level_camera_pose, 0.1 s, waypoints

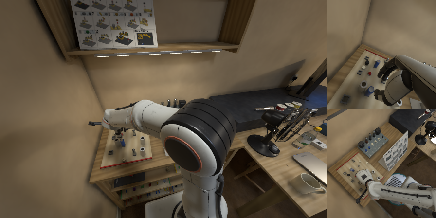R -284 584 494, -14 99 0, -4 -1 100, 41, tips 21 35 176, 34 98 178, 9 98 178, -14 57 94, -30 56 84. Base. Camera 1545, 0 61 80, 100 0 0
R429646374486599500496499600041t500500500i500500500m500500500r500500500l500500500 B500500500

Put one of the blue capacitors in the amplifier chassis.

R427651371486599499496500600041
